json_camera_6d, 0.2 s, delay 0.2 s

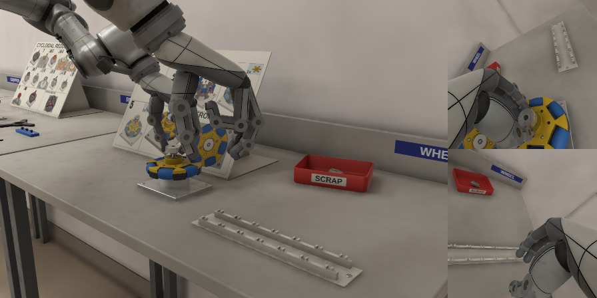R -13 -3 560, 0 97 26, 98 -6 20, 38, tips 14 23 134, 25 78 136, 7 78 135, -11 44 71. L -100 -7 876, 0 96 26, -96 -7 27, 21, tips 15 -31 134, 25 -71 135, 7 -66 134, -11 -46 60. Camera 1114, 0 -96 -26
{"right": {"position": [-0.013, -0.003, 0.560], "rotation": [-0.213, -0.255, 0.943, 0.977, -0.058, 0.205], "gripper": 0.038, "thumb": [0.014, 0.023, 0.134], "index": [0.025, 0.078, 0.136], "middle": [0.007, 0.078, 0.135], "ring": [-0.011, 0.044, 0.071]}, "left": {"position": [-0.100, -0.007, 0.876], "rotation": [-0.281, 0.255, -0.925, -0.960, -0.070, 0.272], "gripper": 0.021, "thumb": [0.015, -0.031, 0.134], "index": [0.025, -0.071, 0.135], "middle": [0.007, -0.066, 0.134], "ring": [-0.011, -0.046, 0.060]}}

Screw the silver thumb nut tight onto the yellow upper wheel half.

{"right": {"position": [-0.013, -0.003, 0.560], "rotation": [-0.213, -0.256, 0.943, 0.977, -0.058, 0.205], "gripper": 0.039, "thumb": [0.014, 0.023, 0.134], "index": [0.025, 0.078, 0.136], "middle": [0.007, 0.078, 0.135], "ring": [-0.011, 0.044, 0.071]}, "left": {"position": [-0.100, -0.004, 0.876], "rotation": [-0.280, 0.254, -0.926, -0.960, -0.071, 0.271], "gripper": 0.006, "thumb": [0.012, -0.066, 0.120], "index": [0.022, -0.046, 0.125], "middle": [0.007, -0.057, 0.130], "ring": [-0.011, -0.046, 0.060]}}
